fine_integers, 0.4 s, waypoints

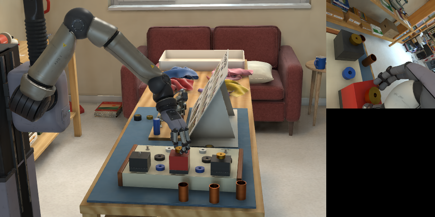R 519 -166 127, 0 -1 -100, 56 -83 1, 34, tips 13 16 104, 20 62 105, 5 62 105, -9 34 54. Base. Camera 664 -1568 718, -13 94 -31, 99 13 -3
51944,-16602,12682,29922,9111,3,3387,1255,1577,10436,2035,6197,10520,510,6250,10478,-872,3360,5397,0,0,0

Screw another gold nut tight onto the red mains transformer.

51815,-16492,12666,22913,21369,-36,3411,1258,1583,10437,2033,6185,10516,508,6197,10479,-875,3360,5433,-5,4,0
